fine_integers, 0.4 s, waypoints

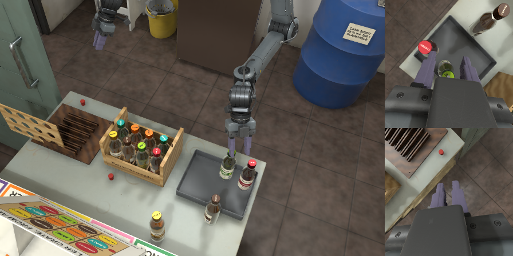R 407 -252 1125, 39 -8 -92, -21 -98 0, 15. L 328 480 1085, 27 40 -87, 84 -54 1, 46. Base. Camera 968 823 2134, -45 -40 -80, -73 68 6
40673,-25223,112461,30208,-3165,6347,1480,32774,47959,108464,-24847,-13720,-6519,4617,0,0,0

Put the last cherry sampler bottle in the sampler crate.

40676,-25222,112463,30204,-3166,6346,1480,29680,52722,108510,-23086,-15962,-5781,4617,15,-1,-2
